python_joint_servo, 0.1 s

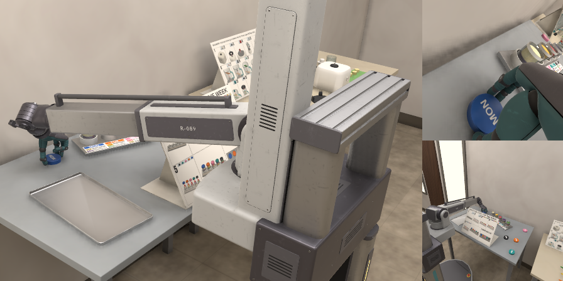R joints -14 79 297 -38 -82 98, 829 78 15, 0 -1 -100, 21 -98 1, 57, tips 15 9 122, 24 80 123, 6 81 123, -9 32 78, -18 32 70. Torso joints 711. Base. Camera -549 1120 914, 51 -74 -44, -80 -59 6
arm.servo_j([-0.244, 1.382, 0.297, -0.658, -1.439, 1.715])
arm.gripper.move(0.057)
arm.move_thumb(0.015, 0.009, 0.122)
arm.move_index(0.024, 0.080, 0.123)
arm.move_middle(0.006, 0.081, 0.123)
arm.move_ring(-0.009, 0.032, 0.078)
arm.move_little(-0.018, 0.032, 0.070)
torso.move(0.711)
base.move(0.000, 0.000, 0.000)

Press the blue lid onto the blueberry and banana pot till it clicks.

arm.servo_j([-0.244, 1.381, 0.297, -0.659, -1.439, 1.716])
arm.gripper.move(0.039)
arm.move_thumb(0.015, 0.015, 0.122)
arm.move_index(0.024, 0.077, 0.123)
arm.move_middle(0.006, 0.076, 0.123)
arm.move_ring(-0.009, 0.031, 0.077)
arm.move_little(-0.018, 0.033, 0.071)
